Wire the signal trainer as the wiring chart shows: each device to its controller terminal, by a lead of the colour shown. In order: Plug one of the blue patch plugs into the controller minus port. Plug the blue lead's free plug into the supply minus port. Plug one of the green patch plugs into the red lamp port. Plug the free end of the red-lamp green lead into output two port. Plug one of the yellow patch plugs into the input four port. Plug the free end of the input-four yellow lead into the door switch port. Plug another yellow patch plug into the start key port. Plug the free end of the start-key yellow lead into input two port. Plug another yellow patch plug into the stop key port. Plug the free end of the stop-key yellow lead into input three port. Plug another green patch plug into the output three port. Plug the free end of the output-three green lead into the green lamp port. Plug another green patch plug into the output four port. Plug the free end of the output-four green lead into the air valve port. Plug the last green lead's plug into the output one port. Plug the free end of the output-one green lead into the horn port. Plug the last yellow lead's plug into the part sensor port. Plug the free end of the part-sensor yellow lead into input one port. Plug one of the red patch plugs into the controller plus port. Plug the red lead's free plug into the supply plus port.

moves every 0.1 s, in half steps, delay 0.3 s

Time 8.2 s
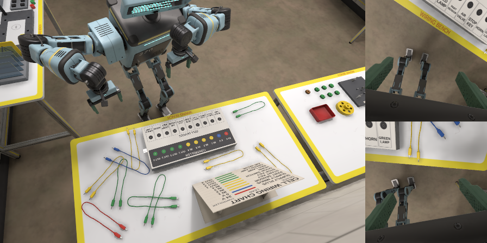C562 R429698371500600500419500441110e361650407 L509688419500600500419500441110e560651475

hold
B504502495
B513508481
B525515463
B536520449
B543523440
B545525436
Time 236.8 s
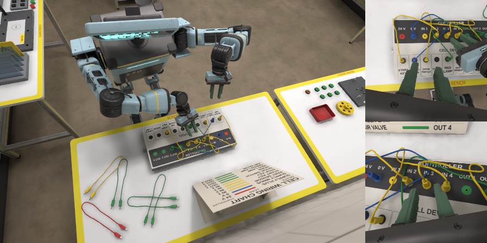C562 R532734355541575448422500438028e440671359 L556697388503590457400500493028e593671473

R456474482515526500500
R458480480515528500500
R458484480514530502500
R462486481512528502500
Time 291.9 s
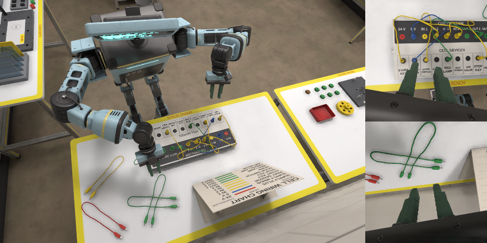C562 R487721298520581445592503539026e402665348 L556696388503590457400500493028e593672473

R499512489490534497500
R499512489490530497500
R498512493492526498500
R497510495494522498500
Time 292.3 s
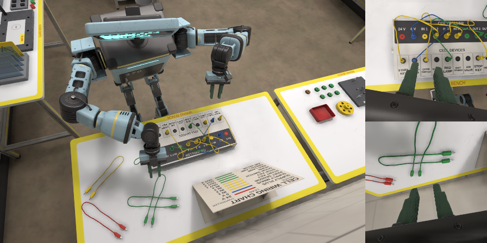C562 R486724295507577437599503514026e409666348 L556696388503590457400500493028e593672473

R499506496494518498500e525500506
R499504496496514499500
R499504496496510499500
R499506497498506499500
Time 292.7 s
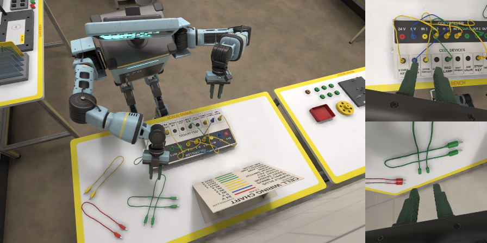C562 R486726294494573432600501492026e417668349 L556696388503590457400500493028e593672473

hold
hold
hold
B504500498
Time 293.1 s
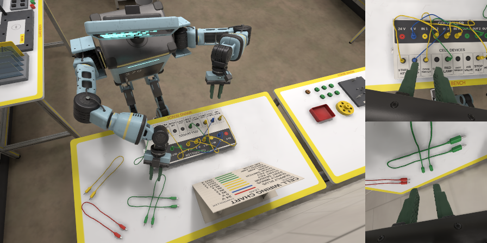C562 R486727293490572431599499485026e419669350 L556697388503590457400500493028e593671473

B517502491
B532503481
R505508491502500501500 B544504474
B549505473
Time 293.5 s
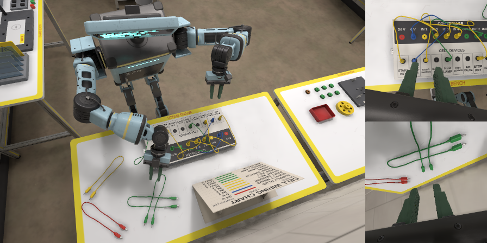C562 R485726292490571431599499485026e419669349 L556696387503590457400500494028e593671472

B545505475
B532503482
B515501491
hold
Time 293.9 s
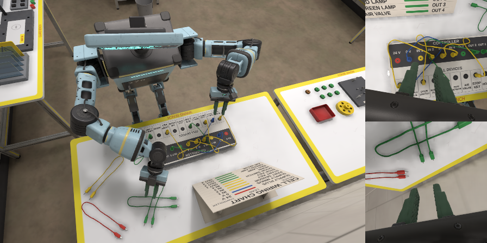C562 R482727272485572432597500477026e419669337 L559697361500590457400500501028e602671447

hold
hold
hold
hold
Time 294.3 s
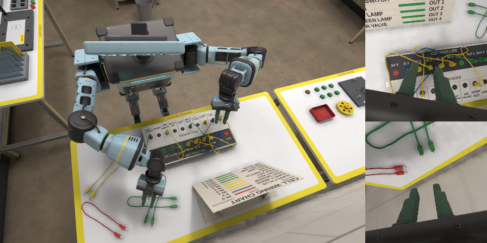C562 R479727266483572433597499475026e419669330 L559696353499590457400500504028e605671434

hold
hold
hold
hold
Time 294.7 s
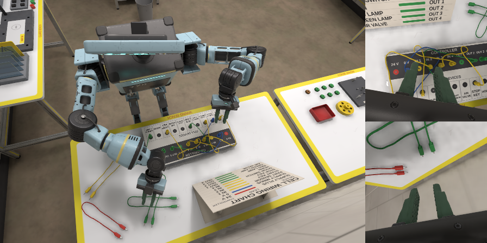C562 R480727266483572433597499475026e419669330 L559696353499590457400500504028e605671435

R498512493497500501500
R498522487496500501500
R497534482495500503500
R494542479493500502500
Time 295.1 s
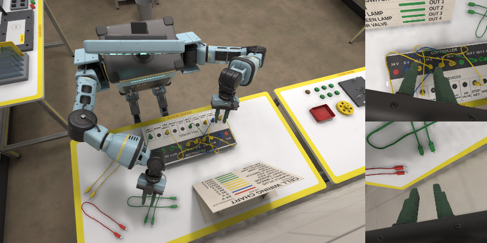C562 R480727266483572432597499475026e419669330 L559696353499590457400500504028e605671435

R493554475491500503500
R491558474491500503500
R493560481493500502500
R497556491496500501500
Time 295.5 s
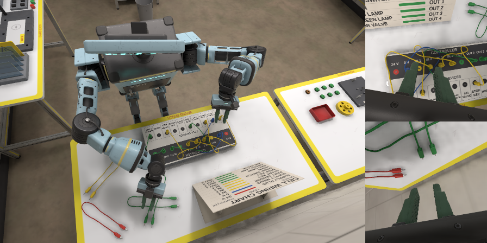C562 R479735262482568429597500475026e421673330 L559696353499590457400500504028e605671435

R499548497
R500536500
R502526501
R500518500
